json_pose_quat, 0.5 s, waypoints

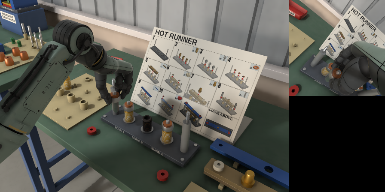R 382 262 153, 1 0 -100, 78 63 1, 27, tips 20 33 148, 31 79 150, 7 78 150, -13 52 67. Base. Camera 341 -407 597, 16 81 -56, 98 -20 -1
{"arm": {"position": [0.382, 0.262, 0.153], "rotation": [0.003, 0.432, 0.902, 0.002], "gripper": 0.027, "thumb": [0.020, 0.033, 0.148], "index": [0.031, 0.079, 0.150], "middle": [0.007, 0.078, 0.150], "ring": [-0.013, 0.052, 0.067]}, "base": [0.000, 0.000, 0.000]}

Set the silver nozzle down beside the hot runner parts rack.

{"arm": {"position": [0.298, 0.340, 0.152], "rotation": [0.000, 0.431, 0.902, 0.002], "gripper": 0.011, "thumb": [0.023, 0.063, 0.137], "index": [0.029, 0.063, 0.145], "middle": [0.007, 0.063, 0.144], "ring": [-0.013, 0.051, 0.067]}, "base": [0.000, 0.000, 0.001]}
